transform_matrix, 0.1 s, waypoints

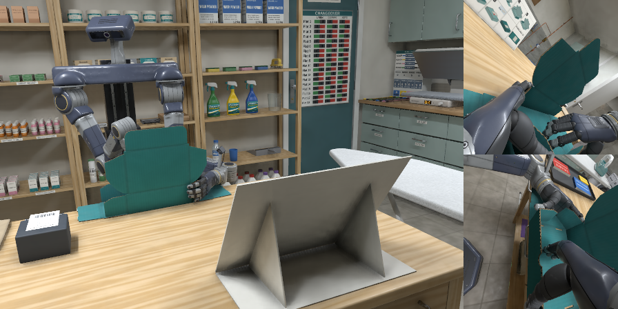R 436 6 893, -12 -23 -97, 49 83 -26, 96, tips 14 -8 122, 21 106 124, 3 109 125, -13 107 122, -28 104 102. L 499 127 920, -12 -99 3, -99 12 1, 96, tips 18 37 106, 22 -130 107, 4 -131 108, -12 -130 104, -31 -125 83. Base. Camera 1773 -190 1347, -90 36 -25, 38 92 -3
right matrix: -0.862 0.493 -0.121 0.436 0.508 0.830 -0.230 0.006 -0.013 -0.260 -0.966 0.893; gripper: 0.096; thumb: 0.014 -0.008 0.122; index: 0.021 0.106 0.124; middle: 0.003 0.109 0.125; ring: -0.013 0.107 0.122; little: -0.028 0.104 0.102
left matrix: 0.018 -0.993 -0.118 0.499 0.029 0.119 -0.992 0.127 0.999 0.014 0.031 0.920; gripper: 0.096; thumb: 0.018 0.037 0.106; index: 0.022 -0.130 0.107; middle: 0.004 -0.131 0.108; ring: -0.012 -0.130 0.104; little: -0.031 -0.125 0.083
base: 0.000 0.000 0.000

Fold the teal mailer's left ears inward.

right matrix: -0.865 0.479 -0.153 0.435 0.503 0.824 -0.262 0.005 0.000 -0.304 -0.953 0.883; gripper: 0.095; thumb: 0.016 -0.011 0.123; middle: 0.004 0.118 0.124
left matrix: 0.050 -0.991 -0.121 0.499 0.041 0.123 -0.992 0.123 0.998 0.044 0.046 0.909; thumb: 0.014 0.036 0.107; index: 0.020 -0.127 0.109; middle: 0.004 -0.130 0.109; little: -0.030 -0.125 0.083
